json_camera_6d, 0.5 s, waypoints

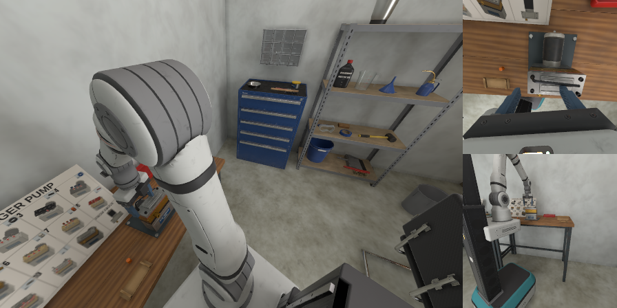R -334 188 587, 0 77 64, 19 -63 76, 80. Base. Head -51 40. Camera 1496, 0 -76 -64
{"arm": {"position": [-0.334, 0.188, 0.587], "rotation": [-0.981, -0.125, 0.147, 0.193, -0.626, 0.755], "gripper": 0.080}, "base": [0.000, 0.000, 0.000], "head": [-0.886, 0.701]}

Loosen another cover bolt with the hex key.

{"arm": {"position": [-0.426, 0.201, 0.571], "rotation": [-0.962, -0.174, 0.211, 0.274, -0.620, 0.735], "gripper": 0.080}, "base": [-0.001, 0.000, 0.000], "head": [-0.886, 0.701]}
